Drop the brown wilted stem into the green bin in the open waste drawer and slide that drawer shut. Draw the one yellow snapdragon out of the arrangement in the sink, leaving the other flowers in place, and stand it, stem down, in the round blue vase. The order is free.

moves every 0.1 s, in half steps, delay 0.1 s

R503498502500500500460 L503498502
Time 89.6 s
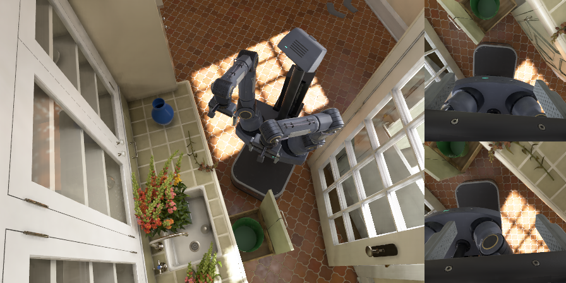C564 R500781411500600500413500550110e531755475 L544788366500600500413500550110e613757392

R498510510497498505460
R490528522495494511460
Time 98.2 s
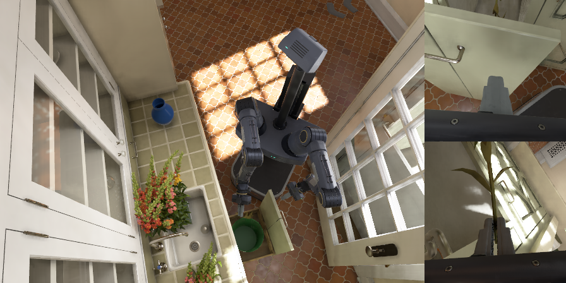C564 R525934320493542410588460474005e538835379 L593940352435571472461500592000e627832329

R512586440489494502500e492618504
R512582440489494502500e495616514
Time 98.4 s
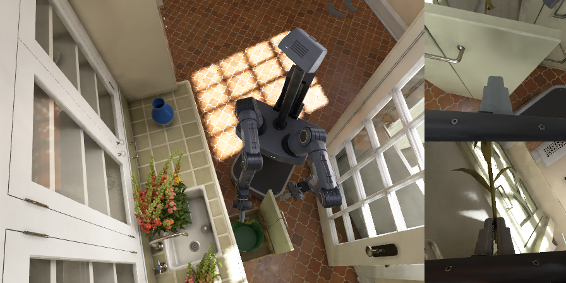C564 R527943313495538408589459478005e538847379 L593940352435571472461500592000e627831329

R510568451491494503500e485602519
R505550465493496503500e479578520
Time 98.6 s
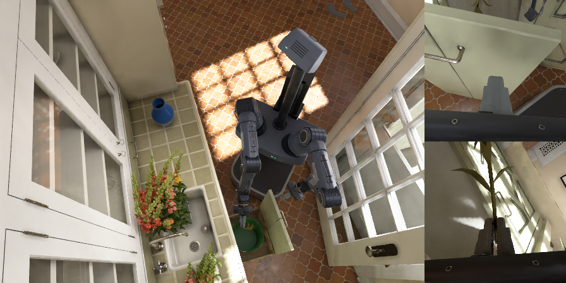C564 R529953307497534406590459482005e537859381 L593940352435571472461500592000e627831329

R501526481
R498506496498500499500
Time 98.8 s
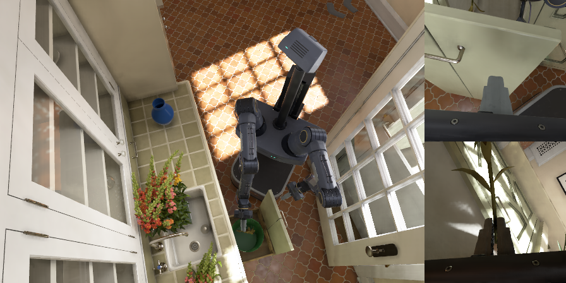C564 R530958303498532405590460485005e535865383 L593940352435571472461500592000e627831329

R496496499
hold
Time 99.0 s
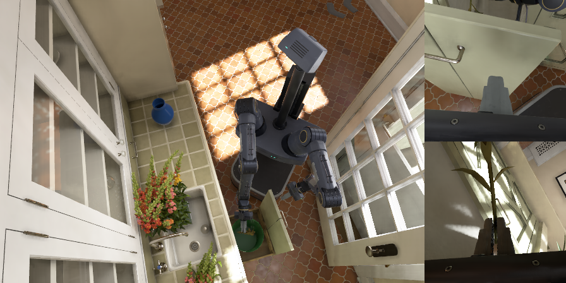C564 R530958303498532405590459485005e535865383 L593940352435571472461500592000e627831329

hold
hold
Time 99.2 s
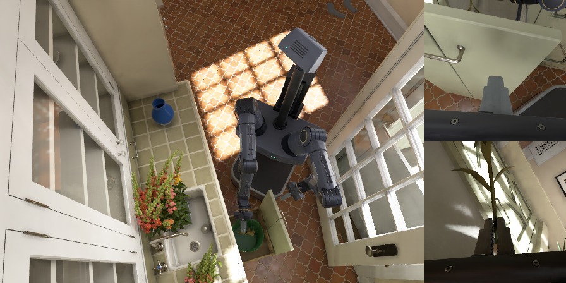C564 R530958303498532405590459485005e535865383 L593940352435571472461500592000e627831329

R497498500
R494500501
hold
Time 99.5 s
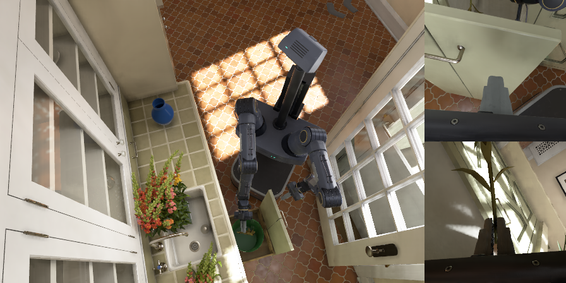C564 R530958303498532405590459485005e535865383 L593940352435571472461500592000e627831329

hold
hold
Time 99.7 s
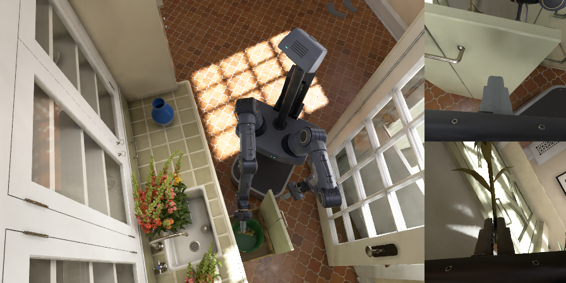C564 R529958303498532405590459485005e535865383 L593940352435571472461500592000e627831329

R499496502500500500540
R499496502500500500540
R500498503500500500540
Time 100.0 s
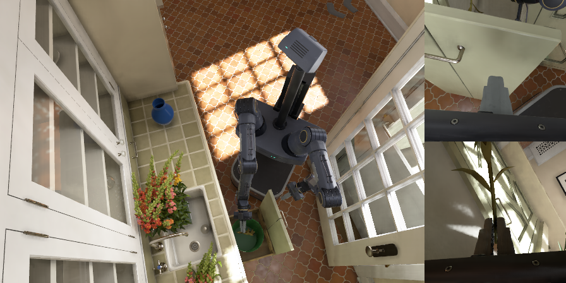C564 R529958303498532405590459485005e535865383 L593940352435571472461500592000e627831329

R500500503500500500540 L499498502
R499498502500500500540
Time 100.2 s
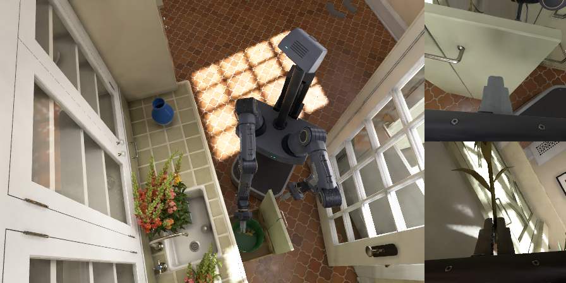C564 R529958303498532405590459485014e535865383 L593940352435571472461500592000e627831329

R499498502500500500532
hold
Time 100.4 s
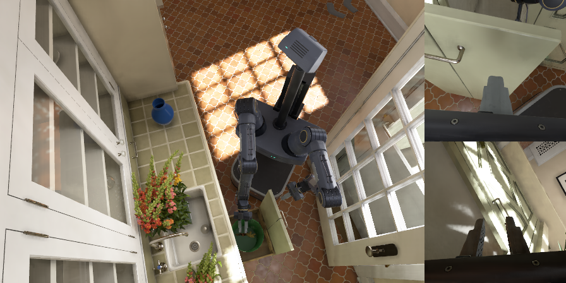C564 R529958303498532405590459485043e535865383 L593940352435571472461500592000e627831329

hold
hold
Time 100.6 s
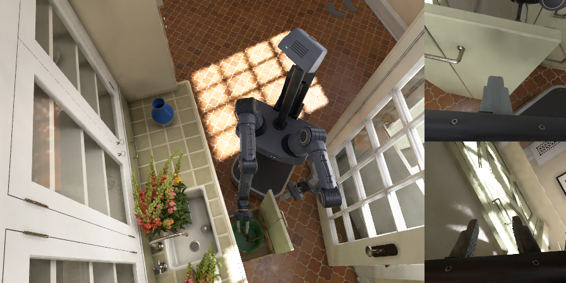C564 R529958303498532405590459485046e535865383 L593940352435571472461500592000e627831329

hold
hold
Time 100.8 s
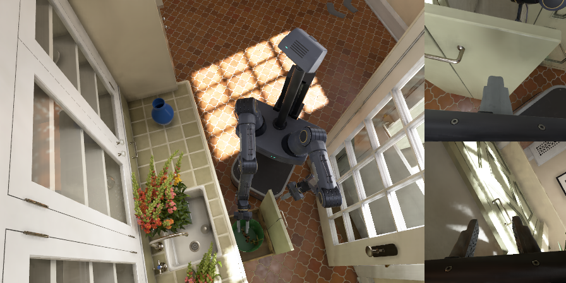C564 R529958303498532405590459485046e535865383 L593940352435571472461500592000e627831329

hold
hold
hold
R500498503
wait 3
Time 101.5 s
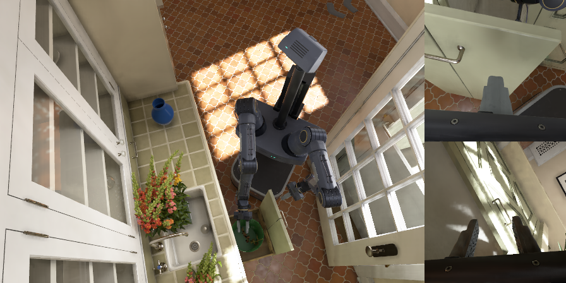C564 R529958303498532405590459485046e535865383 L593940352435571472461500592000e627831329

R498474510500510493500
R493446520500522483500 L497498500
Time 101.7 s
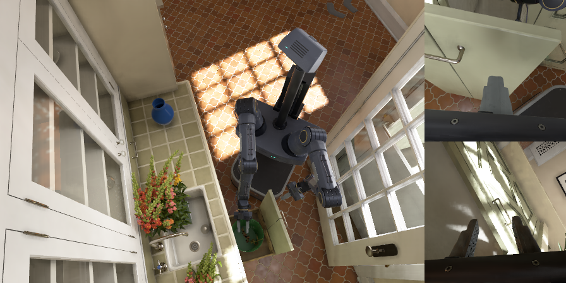C564 R529957303498532405590459484046e535865383 L593940352435571472461500592000e627831329

R491420528498532474500 L482502495
R486406537497538469500 L466506486
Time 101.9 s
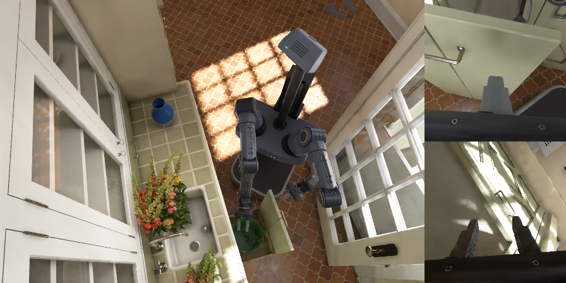C564 R528948307488533406582450472046e535853380 L591940352435571472461500592000e626831329

R486396541495540465500e475390490 L457506485
R485398543493540461500e464398499 L453504487
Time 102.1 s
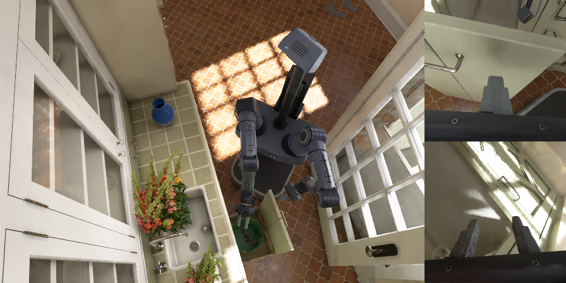C564 R526937311478534408569439461046e533840379 L587941350435571472461500592000e623831329

R482398543489540460500e464406506 L447500485499500502500
R479396544484540460500e459412513 L440498485498500503500
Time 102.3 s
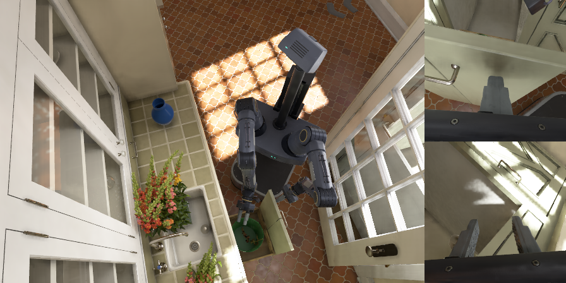C564 R525929315472534410557431456046e531835379 L582941348435571472461500592000e621831329

R478398546480538459500 L425498482497500508500
R474400545478536458500 L411498477495500511500
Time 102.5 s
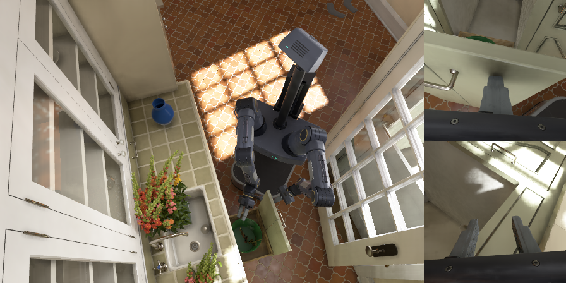C564 R523917319464534413539421453046e526825380 L577941347434570472461500592000e617830329

R474400545475534458500 L407498476495500511500e452510506
R472398547471536458500 L408498477495500511500e449506506
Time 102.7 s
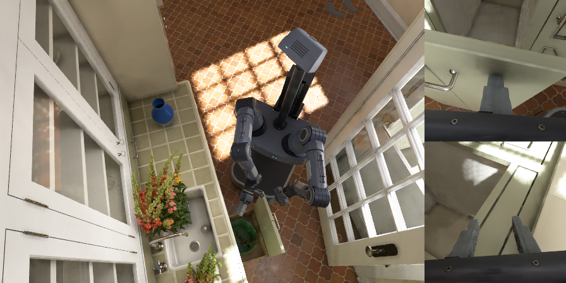C564 R520906324458533415520412457046e522816383 L567941344431566471461500592000e613831329

R470400547468534458500 L413498478495500511500
R467398548464534458500e446442543 L413498478495500511500
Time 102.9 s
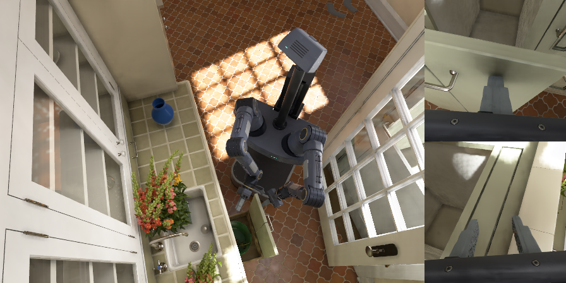C564 R517896329452531418500406465046e516808387 L557941341429563470461500592000e607832330

R467402548461534458500e446450545 L413498478495500511500
R463402550458534459500e451452549 L413498478496500509500
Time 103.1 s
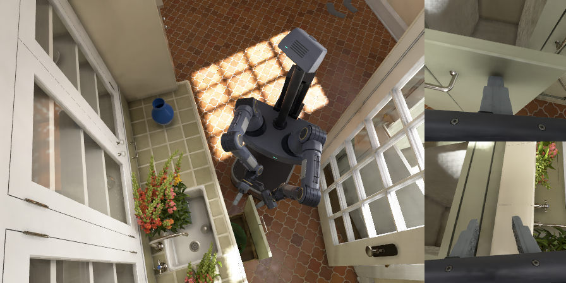C564 R513882336445527421476404484046e508799394 L545942338426559468461500592000e600834331

R463406550458534459500e457452551 L414496479496500509500
R463406550457534457500e459452555 L414496479495500511500
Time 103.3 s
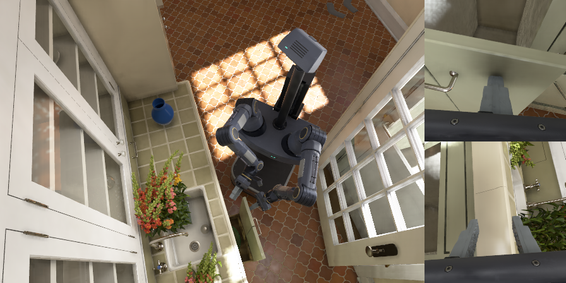C564 R510875340441525423464407498046e505796397 L538942336424557468461500592000e598835332

R466404549455532459500e462450561 L414496479496500512500
R465406551457532460500e467450568 L414496479496502512500
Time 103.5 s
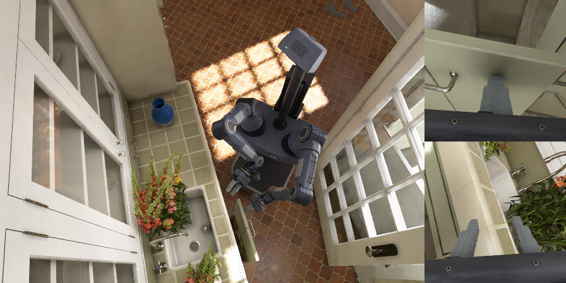C564 R506864345436523427450415518046e500790403 L528941334422553467461500592000e594837333

R463410550455532459500e471452573 L413496478495500511500
R462420547454532461500e474458572 L414498479495500511500
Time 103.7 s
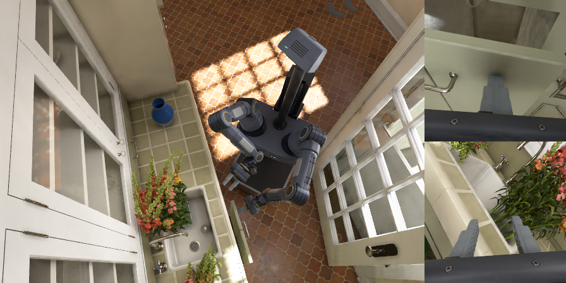C564 R501852352429521432439432542046e495782415 L516941330420549466461500592000e588840335

R458426546451532461500e475466570 L417498479496500509500
R456434545449530462500 L423498481497500508500
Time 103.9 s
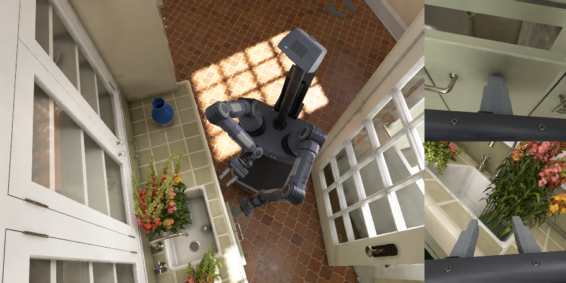C564 R496844357425521437437451560046e492778423 L507941328418545465461500592000e585843337

R454444541446528465500 L440498485498500506500
R455452537445526467500 L455498491498500503500
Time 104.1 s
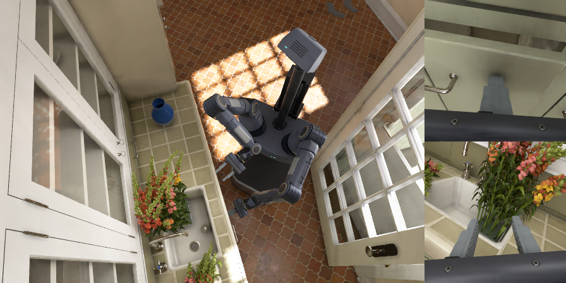C564 R491837361421519442439474575046e490775431 L499941326417543465461499592000e582846339

R456456535445526467500 L469498493
R453460536444526468500 L475498494
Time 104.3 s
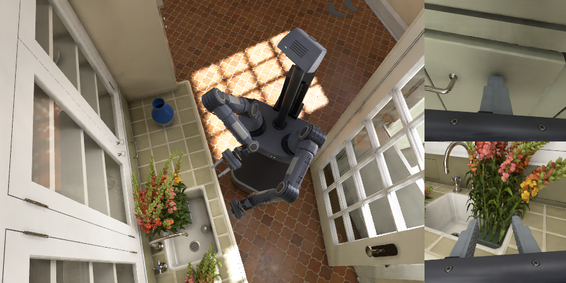C564 R486833365418518446445499583046e489772437 L496941325417542464461500592000e580847340

R452466534441526469500e488492548
R453472533443526470500e488496545 L497498500
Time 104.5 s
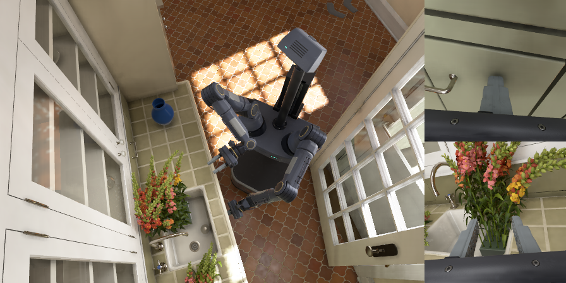C564 R481829369415517450455524586046e488771443 L494941325417542464461500592000e579847341

R451476532442526472500e492494543
R451478532441524473500e496494541
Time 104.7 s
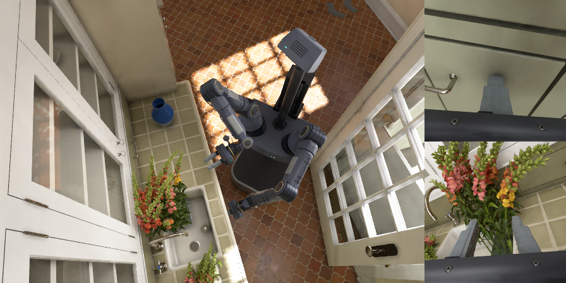C564 R475826372412516455467547582046e488770448 L494941325417542464461500592000e579847341

R449480531439526472500e495494538
R451482529441524473500e498496535
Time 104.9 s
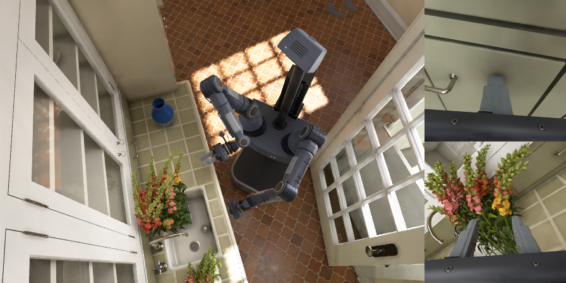C564 R469824375410516460481568571046e487770453 L494941325417542464461500592000e579847341

R460488523452520478500
R470492518464516485500
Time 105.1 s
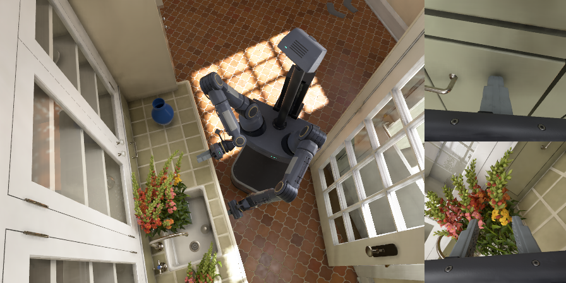C564 R465823377408516463490579560046e487769455 L494941325417542464461500592000e579847341

R485496511481508492500
hold
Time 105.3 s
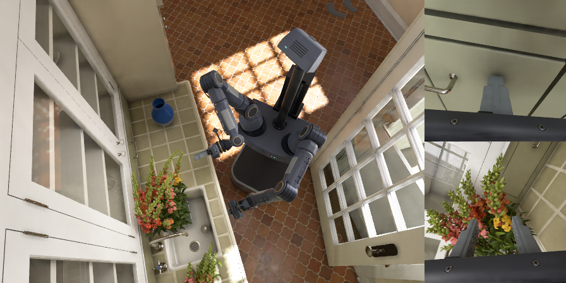C564 R462822379408517466498587550046e488769457 L494941325417542464461500592000e579847341

hold
hold
hold
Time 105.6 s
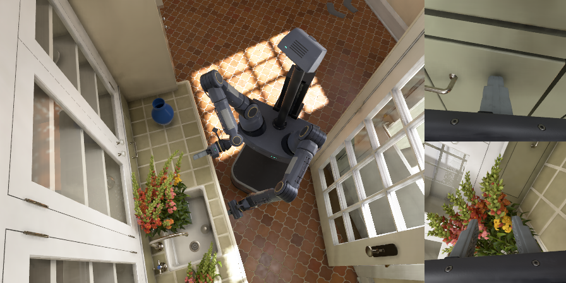C564 R462822379408517466498586550046e488769458 L494941325417542464461500592000e579847341

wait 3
R486502492 L521494505
R465506483502500501500 L549488514500500500540
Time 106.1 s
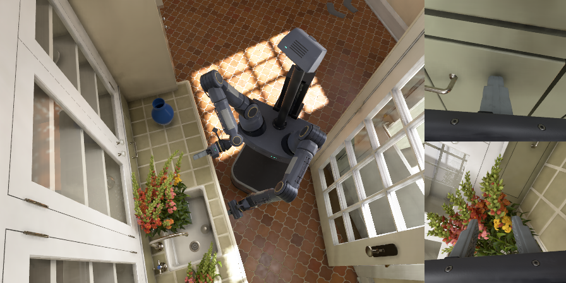C564 R462822379408517466498586550046e488769458 L494941325417542464461500592000e579847341

R450510474 L578482521500500500540
R443510473502500501500 L595474525500500500540
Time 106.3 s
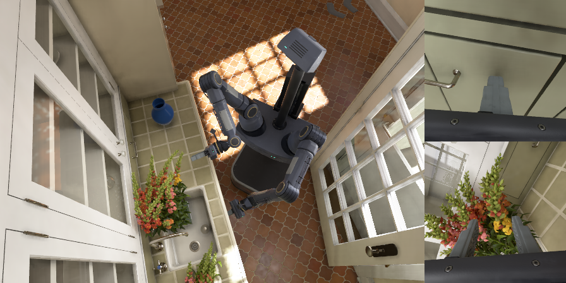C564 R456824376407517466497586551046e485771456 L501940327417542465461500592000e584843338

R447508475 L598468527500500500540
R450508480502498501500 L597462526500500500540
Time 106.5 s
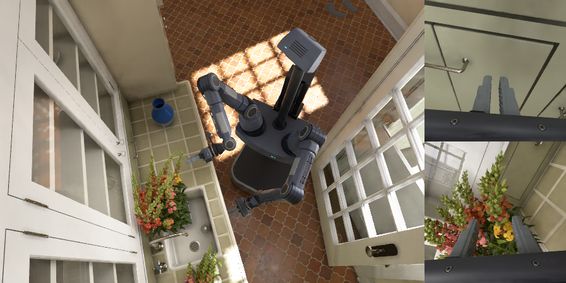C564 R452825374407517466497586551046e484772455 L509937329417543464461500592017e586841336

R457508485 L578466521499500502540
R465506488 L561472518499500502540
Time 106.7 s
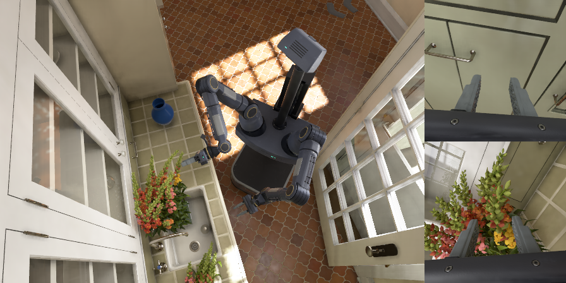C564 R446826371407517466497585552046e482773455 L520933331417543464461500592046e592836334

R483502493500500500500 L532486510500502500540
R496500499 L510496502500500500535
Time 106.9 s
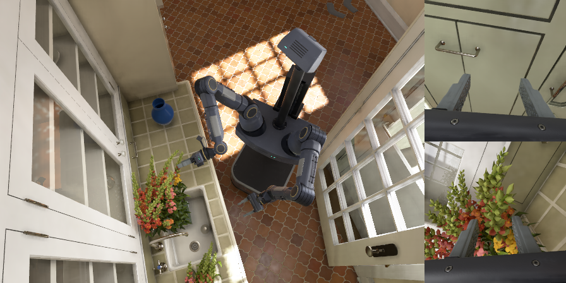C564 R441827369407517466497585552046e480775454 L527930334417542464461500592082e597833332

hold
R503496502500500500463
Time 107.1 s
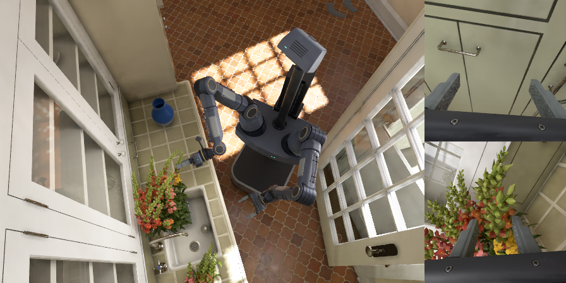C564 R441827369407517466497585552046e480775454 L528930334417542464461500592110e597833332

hold
hold
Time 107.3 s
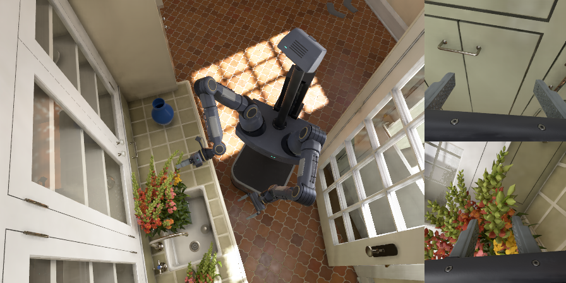C564 R441827369407517466497585552046e480775454 L528930334417542464461500592110e597833332

R502500501
hold
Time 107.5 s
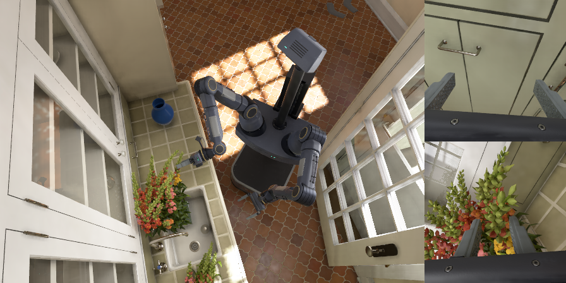C564 R441827369407517466497585552024e480775454 L528930334417542464461500592110e597833332

hold
hold
